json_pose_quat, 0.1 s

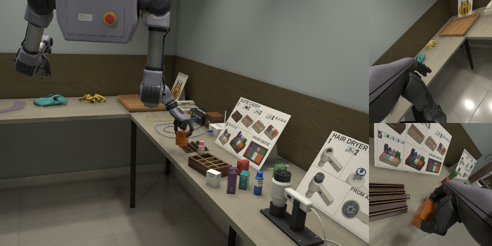R 285 -357 116, 1 0 -100, -40 -92 0, 47, tips 14 14 124, 23 76 125, 5 76 125, -12 42 56, -28 39 51. L 592 425 327, 0 0 -100, -100 0 0, 96, tips 15 12 123, 26 -105 124, 5 -106 125, -16 -106 122, -40 -102 103. Base. Camera -1449 -273 668, 96 -5 -28, -4 -100 5
{"right": {"position": [0.285, -0.357, 0.116], "rotation": [0.002, 0.979, -0.205, 0.003], "gripper": 0.047, "thumb": [0.014, 0.014, 0.124], "index": [0.023, 0.076, 0.125], "middle": [0.005, 0.076, 0.125], "ring": [-0.012, 0.042, 0.056], "little": [-0.028, 0.039, 0.051]}, "left": {"position": [0.592, 0.425, 0.327], "rotation": [0.000, -0.707, 0.707, 0.000], "gripper": 0.096, "thumb": [0.015, 0.012, 0.123], "index": [0.026, -0.105, 0.124], "middle": [0.005, -0.106, 0.125], "ring": [-0.016, -0.106, 0.122], "little": [-0.040, -0.102, 0.103]}, "base": [0.000, 0.000, 0.000]}

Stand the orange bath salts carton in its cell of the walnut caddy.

{"right": {"position": [0.283, -0.359, 0.156], "rotation": [0.002, 0.980, -0.197, 0.004], "gripper": 0.032, "thumb": [0.018, 0.051, 0.114], "index": [0.021, 0.057, 0.121], "middle": [0.005, 0.058, 0.119], "ring": [-0.011, 0.041, 0.057], "little": [-0.027, 0.040, 0.051]}, "left": {"position": [0.593, 0.425, 0.327]}}
